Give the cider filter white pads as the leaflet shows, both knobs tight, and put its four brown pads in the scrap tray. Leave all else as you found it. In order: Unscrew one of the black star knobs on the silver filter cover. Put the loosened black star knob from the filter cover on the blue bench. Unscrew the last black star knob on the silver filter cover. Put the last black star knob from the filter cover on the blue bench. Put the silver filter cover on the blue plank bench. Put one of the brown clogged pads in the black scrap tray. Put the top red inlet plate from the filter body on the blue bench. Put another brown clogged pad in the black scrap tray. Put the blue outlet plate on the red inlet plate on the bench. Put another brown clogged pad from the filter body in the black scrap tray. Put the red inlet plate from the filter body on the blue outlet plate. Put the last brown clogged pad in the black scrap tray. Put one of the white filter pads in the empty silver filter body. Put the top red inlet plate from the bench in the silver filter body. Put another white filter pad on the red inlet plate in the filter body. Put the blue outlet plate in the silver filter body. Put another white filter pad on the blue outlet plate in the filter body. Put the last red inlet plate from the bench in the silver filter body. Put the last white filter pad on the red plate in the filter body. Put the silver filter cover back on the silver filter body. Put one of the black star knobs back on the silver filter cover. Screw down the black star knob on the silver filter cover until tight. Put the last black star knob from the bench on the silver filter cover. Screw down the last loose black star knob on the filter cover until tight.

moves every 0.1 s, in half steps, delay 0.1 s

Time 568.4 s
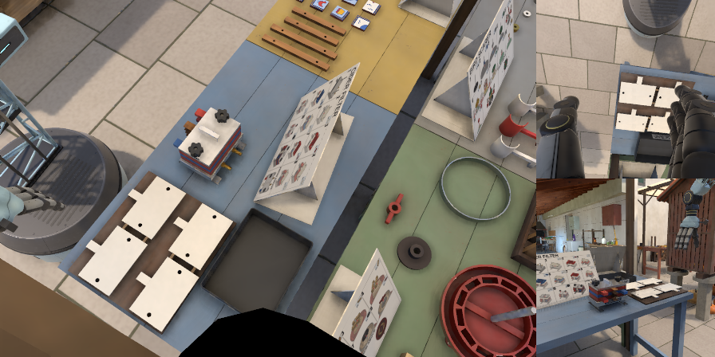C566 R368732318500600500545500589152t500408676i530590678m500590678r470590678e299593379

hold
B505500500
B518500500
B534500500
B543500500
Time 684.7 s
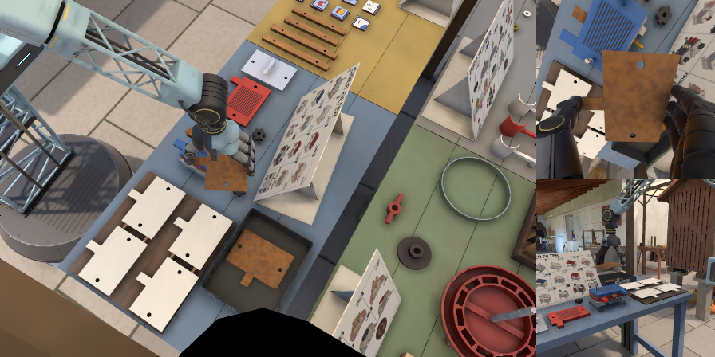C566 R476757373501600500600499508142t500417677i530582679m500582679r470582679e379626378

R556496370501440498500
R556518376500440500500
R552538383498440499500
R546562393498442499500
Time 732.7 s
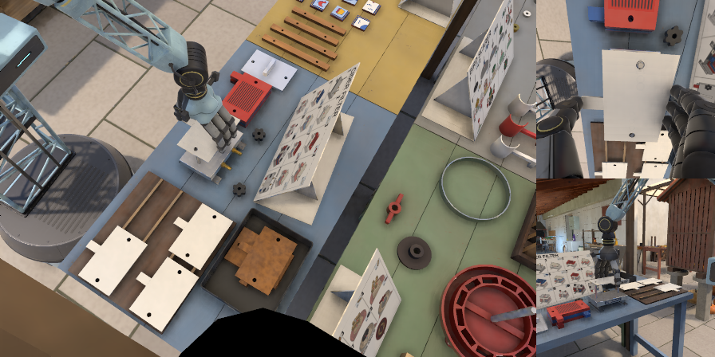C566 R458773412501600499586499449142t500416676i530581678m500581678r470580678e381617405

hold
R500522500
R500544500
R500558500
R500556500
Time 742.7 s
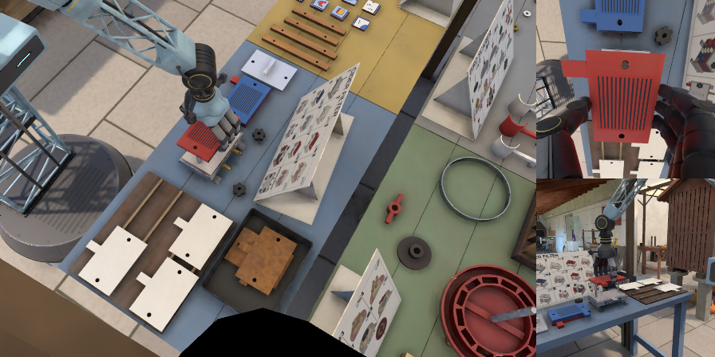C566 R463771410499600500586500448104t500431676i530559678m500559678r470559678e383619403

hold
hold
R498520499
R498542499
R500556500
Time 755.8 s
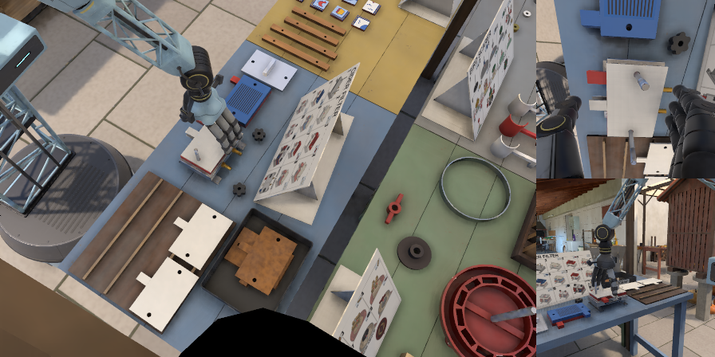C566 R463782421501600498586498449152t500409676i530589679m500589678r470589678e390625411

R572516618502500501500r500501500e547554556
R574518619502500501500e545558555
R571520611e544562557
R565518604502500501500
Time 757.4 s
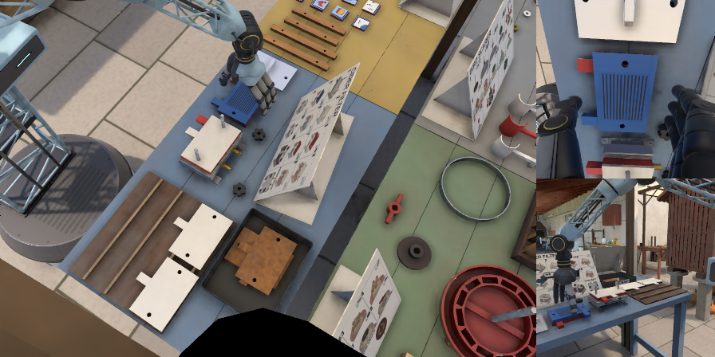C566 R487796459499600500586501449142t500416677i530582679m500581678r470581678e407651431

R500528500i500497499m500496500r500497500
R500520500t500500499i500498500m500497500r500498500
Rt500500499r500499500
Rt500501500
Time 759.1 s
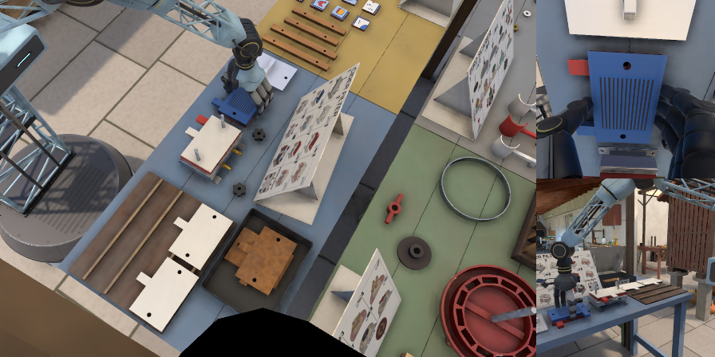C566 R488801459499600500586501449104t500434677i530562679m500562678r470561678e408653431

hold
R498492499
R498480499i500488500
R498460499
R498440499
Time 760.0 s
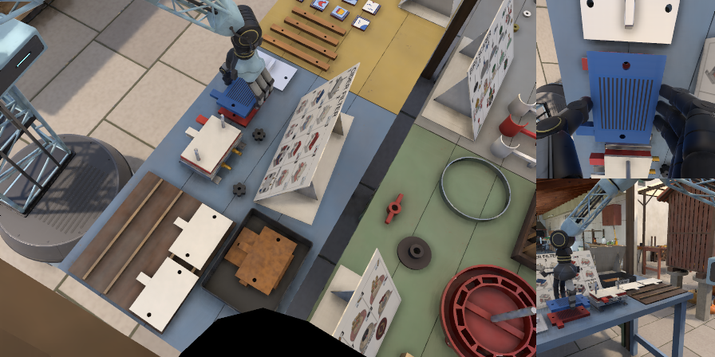C566 R487787459500600500586500449104t500433676i530561678m500561678r470561678e403644430

hold
hold
hold
R497462497
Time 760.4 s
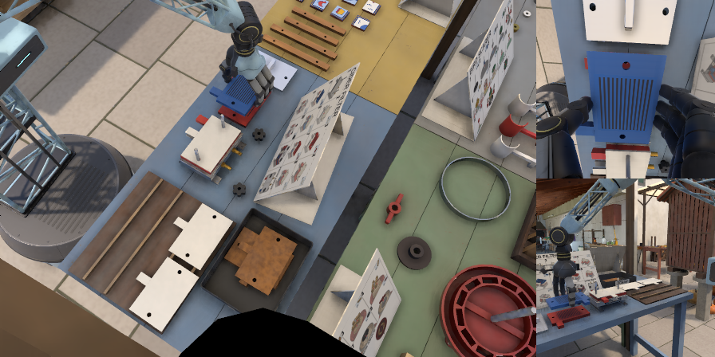C566 R487786459499600500586501449104t500433676i530561678m500561678r470561678e403644430

R494428489e474456480
R487402475e463438470
R476408456
R469422438
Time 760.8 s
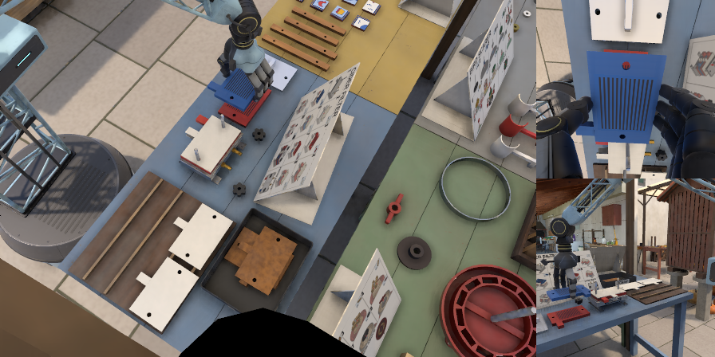C566 R486772456500600500586500449104t500433676i530561678m500561678r470561678e396633426

R458440418501500503500
R448462396
R441480382
R439494378501500503500
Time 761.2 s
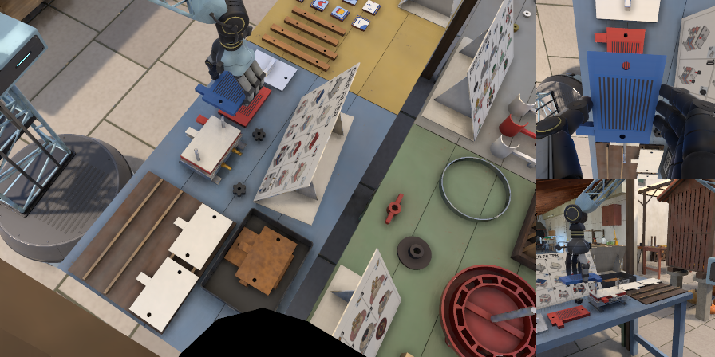C566 R477762439499600500586501449104t500433676i530561678m500561678r470561678e386621415

R441502382
R448514396
R457524415
R472534446
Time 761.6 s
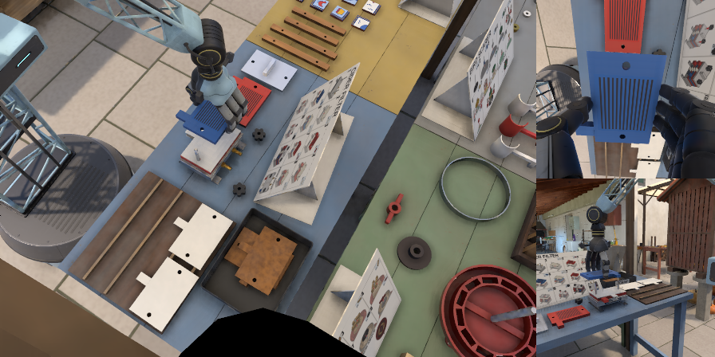C566 R467762418499600501586501449104t500433676i530561678m500561678r470561678e381617406

R486534472
R495524491
R499508497499502502500
R500498500
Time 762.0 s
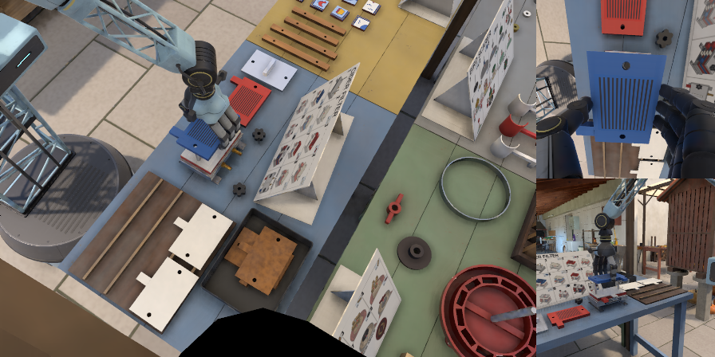C566 R463769411498600501586502449104t500433676i530561678m500561678r470561678e382619402

hold
hold
hold
R498502499500498500500
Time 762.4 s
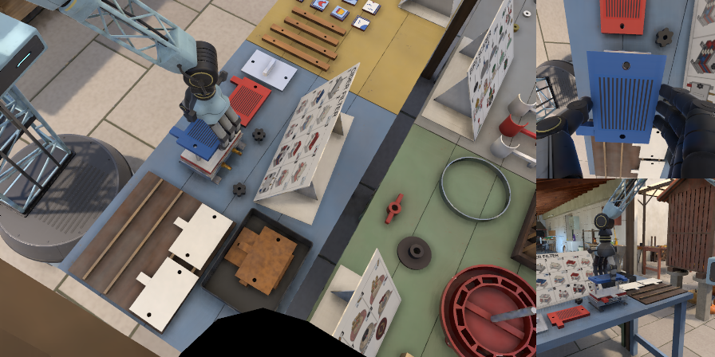C566 R463769411498600501586502448104t500433676i530561678m500561678r470561678e382619402

R498504499
R498506499
R500506500
R500508500
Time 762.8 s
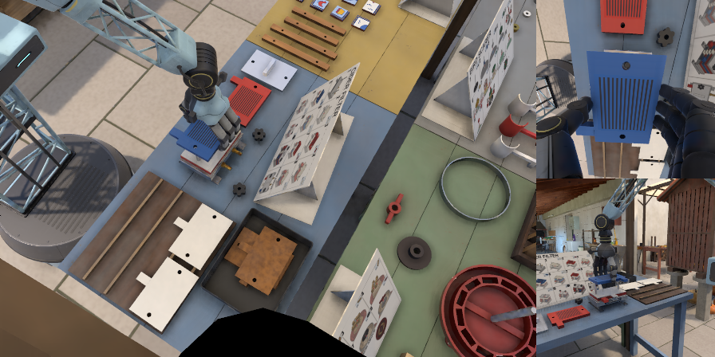C566 R463770410498600501586502449104t500433676i530561678m500561678r470561678e382619402

R498510499
R498508499e504506491
hold
hold
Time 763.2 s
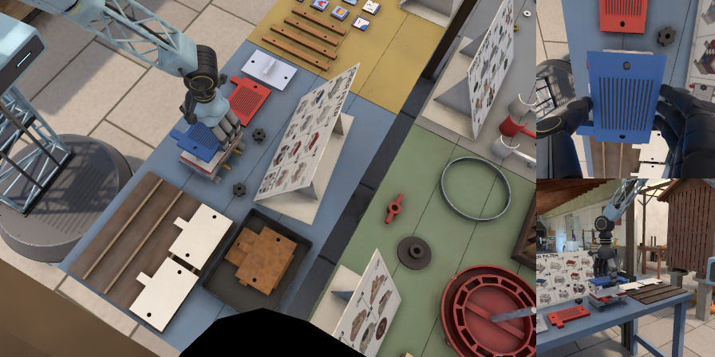C566 R463772410498600501586502449104t500433676i530561678m500561678r470561678e383620401

hold
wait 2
R500520500
R499542502499500497500
R499558502
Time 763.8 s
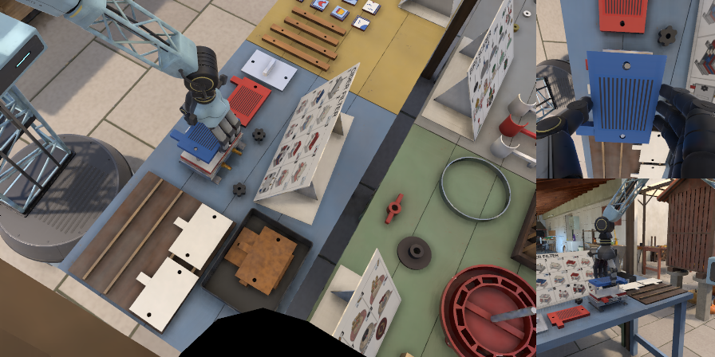C566 R463776410498600501586502449104t500433676i530561678m500561678r470561678e385622401

R497554501
R498544499
R498534499
R500516500498498499500
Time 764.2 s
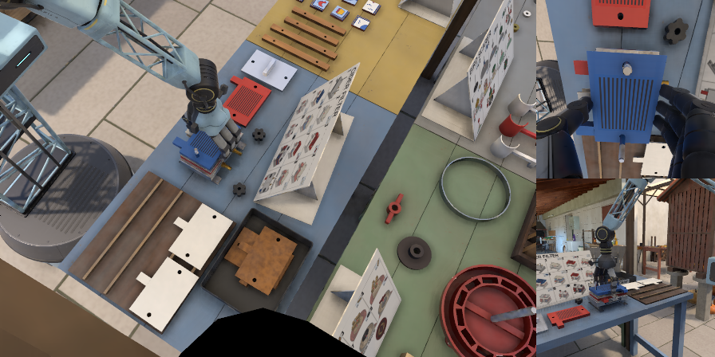C566 R463786410499600500586501448104t500433676i530561678m500561678r470561678e390628401

R498504499
hold
hold
hold
R499498502t500512500i500494500m500494500r500494500
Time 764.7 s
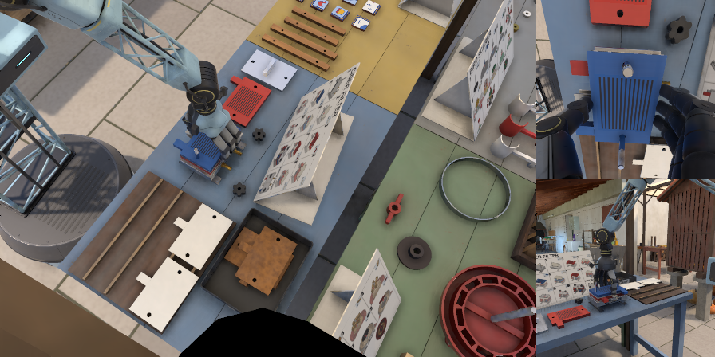C566 R463786410499600500586501449106t500432676i530562678m500561678r470561678e390628402

Rt500499500i500499500m500499500r500499500
R499496502i500501500m500501500r500501500
R498492499
R499472497t500499500i500501500m500501500r500501500
R496452489i500501500m500501500r500501500
R490450465501500498500t500496500i500505500m500505500r500505500
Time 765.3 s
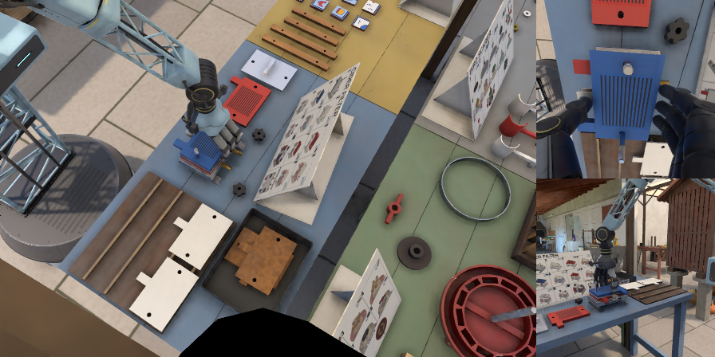C566 R463783410499600500586501449108t500431676i530563678m500563678r470562678e389627402

R479466434t500494500i500508500m500508500r500509500
R473488400t500492500i500511500m500511500r500511500
R465502377t500491500i500511500m500511500r500512500
R461510366500502500500t500491500i500511500m500512500r500511500
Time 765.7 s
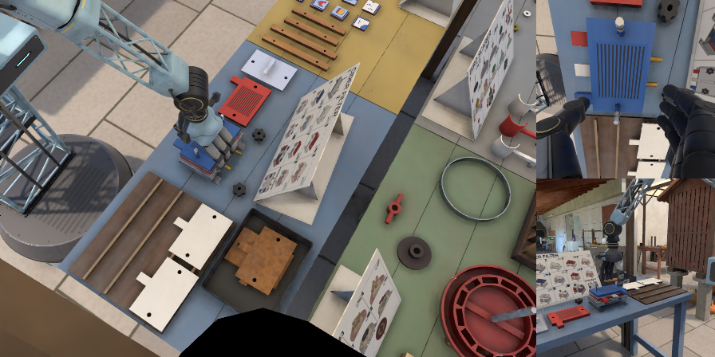C566 R457777392500600500586500449126t500424676i530574678m500573678r470574678e381621392

R458514363t500491500i500510500m500512500r500510500e470506421
R458514363t500488500i500508500m500511500r500511500e470510421
R459516361t500489500i500509500m500505501r500505501e470514421
R461516362498502499500m500505500r500506500e470516425
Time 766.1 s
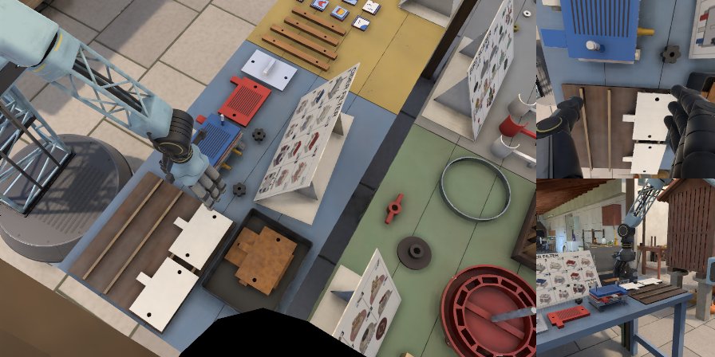C566 R450780368500600500586500449150t500413676i530584678m500587678r470586678e377622380

R460518364i500505500m500503500
R463514363
R463514363r500501500
R463514363
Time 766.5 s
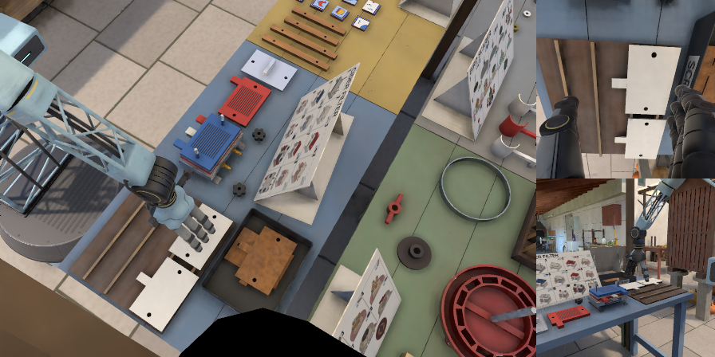C566 R442783337500600500585499448152t500407676i530591678m500590678r470590678e369627361

R462516365499502497500
R465516368
R468516376
R475512403
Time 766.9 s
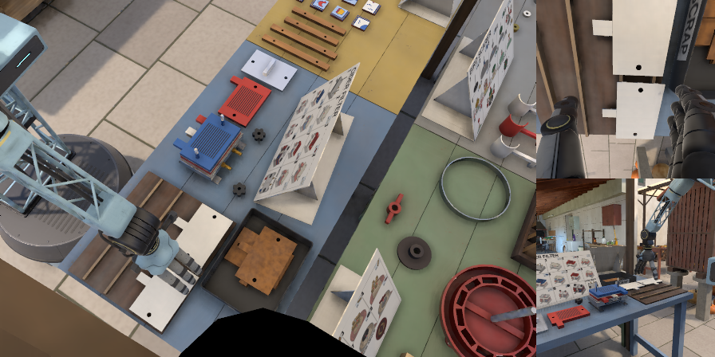C566 R434787310501600500585499447152t500407676i530591678m500590678r470590678e362634347

R480508432
R489502466
hold
hold
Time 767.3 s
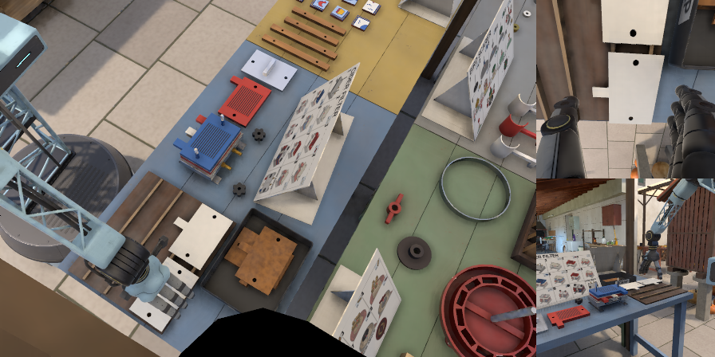C566 R432788301502600500585498447152t500407676i530591678m500590678r470590678e360637343

hold
R500500500
R500504500
R502524501e504516491
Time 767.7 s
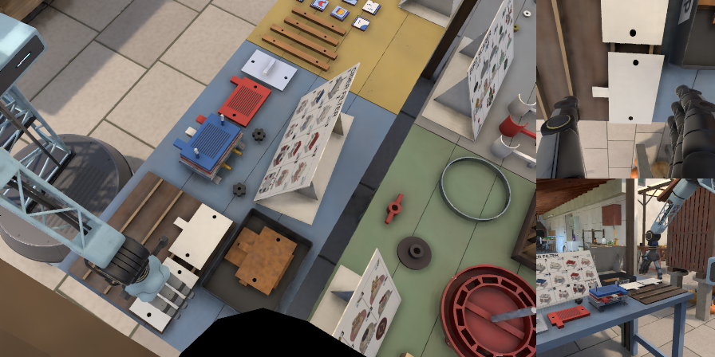C566 R432788301502600499585498447152t500407676i530591678m500590678r470590678e360637343

R502546501e513530486
R502554501e515534485
R501544498
R499534502
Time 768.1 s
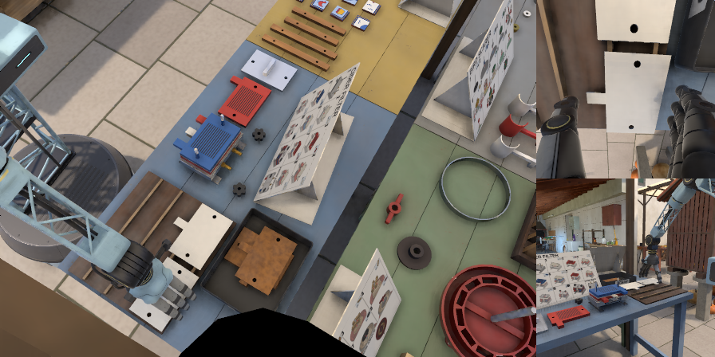C566 R432797301501600499585499447152t500407676i530591678m500590678r470590678e363643340

R499528502
R499518502
hold
hold
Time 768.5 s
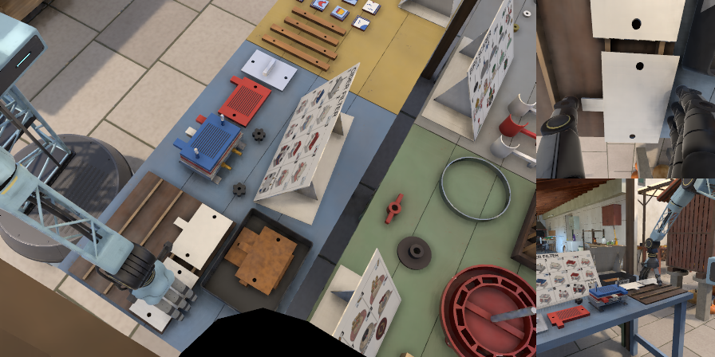C566 R432801301502600499585498447152t500407676i530591678m500590678r470590678e364646340

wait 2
R501500498t500503500i500496500m500497500r500497500
Rt500507500i500493500m500493500r500493500
Rt500510500i500490500m500490500r500490500
R500498500t500510499i500490499m500490499r500490499
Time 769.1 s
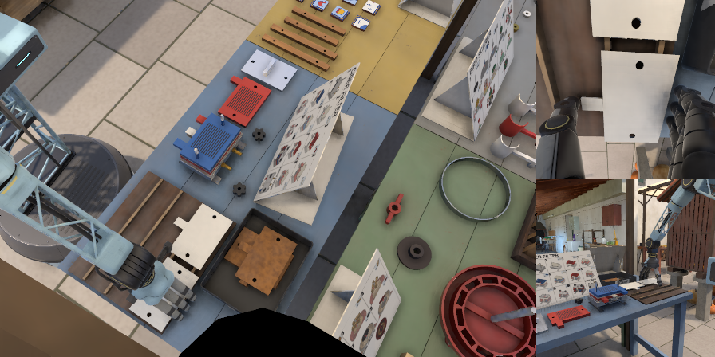C566 R432801301502600499585498447150t500412677i530585679m500585678r470585679e364646340

Rt500504500i500501500m500501500r500501500
Rt500502502i500501501m500501501r500501501
Rt500506504i500499502m500499502r500499502
Rt500507504i500495502m500495502r500495502
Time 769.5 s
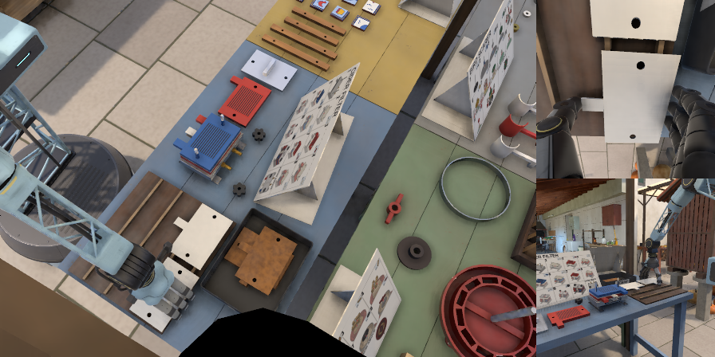C566 R432801301502600499585498447145t500415676i530584678m500584678r470583678e364645340

Ri500496501
R500498500t500508502i500495501m500495501r500495501
R500488500
R500474500
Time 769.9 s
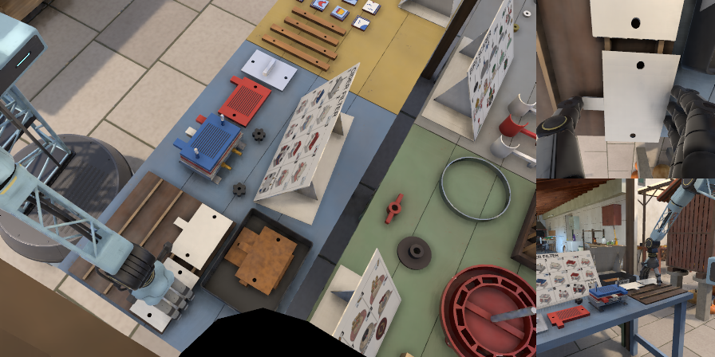C566 R432800301501600499585498447142t500416678i530582679m500582679r470582679e364645340

R500452500
R500438500
R501436498
R500452500
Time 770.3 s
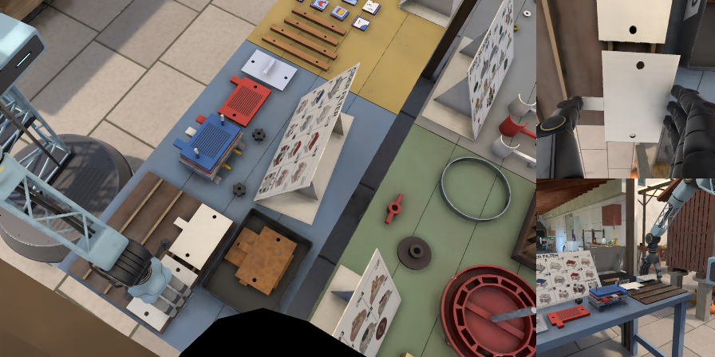C566 R432789301502600499585498447142t500416677i530582679m500582679r470582679e360638343

R500474500
hold
hold
hold
R508490530
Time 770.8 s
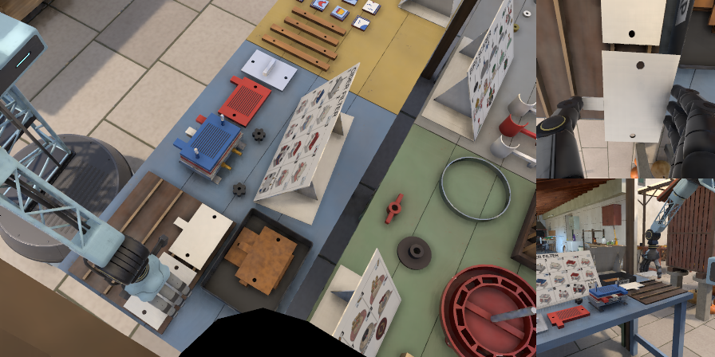C566 R432786301502600499585498447142t500416677i530582679m500582679r470582679e360636343

R517480565
R525468601
R527464620e515452564
R530460628e515452568
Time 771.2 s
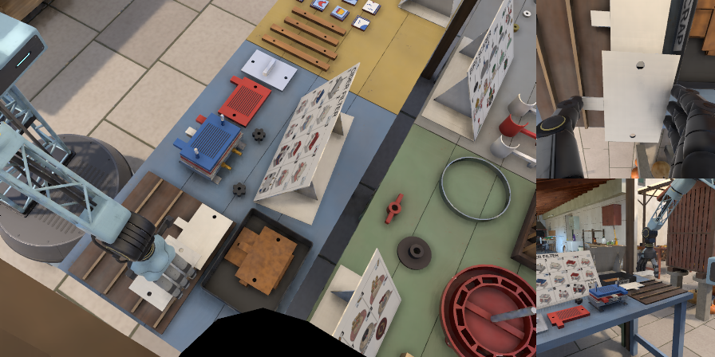C566 R436781318502600499585498447142t500416677i530582679m500582679r470582679e362628353

R531460630e516454571
R531460630e516456571
R530460629501498503500e515462570
R528460629
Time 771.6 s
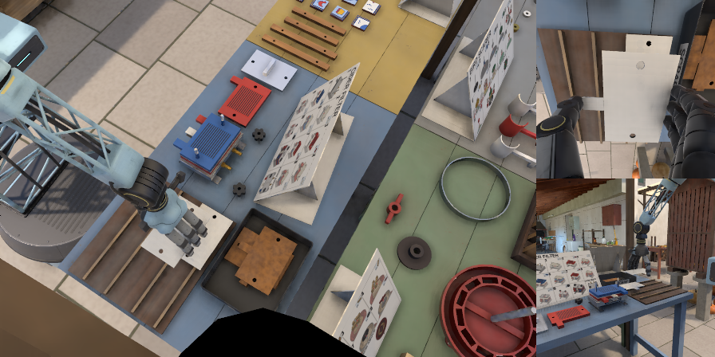C566 R442773344502600499585498447142t500416677i530582679m500582679r470582679e365619368

R529462631
R528462633
R529460631
R529460627
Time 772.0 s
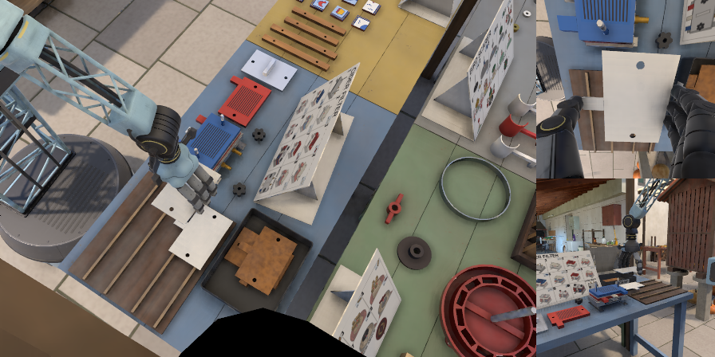C566 R448765371501600499585498448142t500416677i530582679m500582679r470582679e367613383

R529464625502498501500
R529472621
R527480615e514494548
R525494605
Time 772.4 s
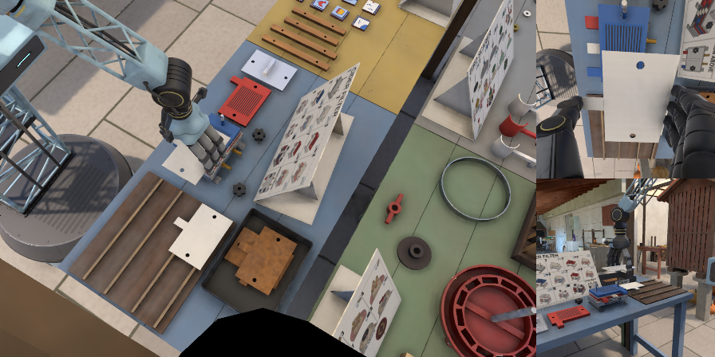C566 R454759395501600499586499448142t500416677i530582679m500582679r470582679e370610395

R523510596
R517534575
R513550554
R506554527
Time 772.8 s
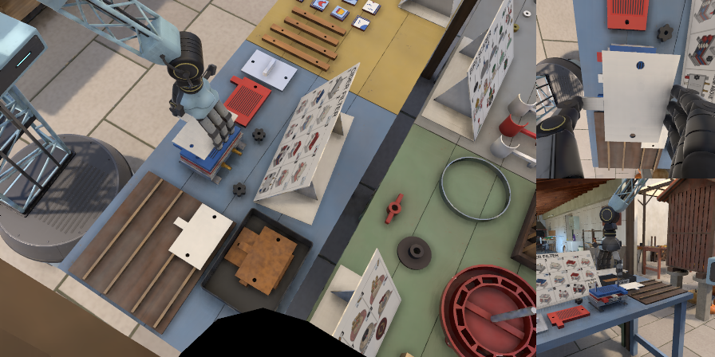C566 R458764411500600499586499448142t500416677i530582679m500582679r470582679e376613403

R503544512
R499526502
R500510500
hold
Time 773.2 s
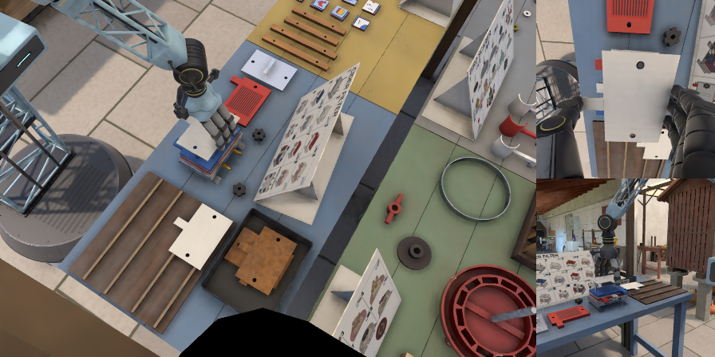C566 R458771413500600499586499448142t500416677i530582679m500582679r470582679e380616403

hold
R500502500
R501506498
R501508498
R501508498
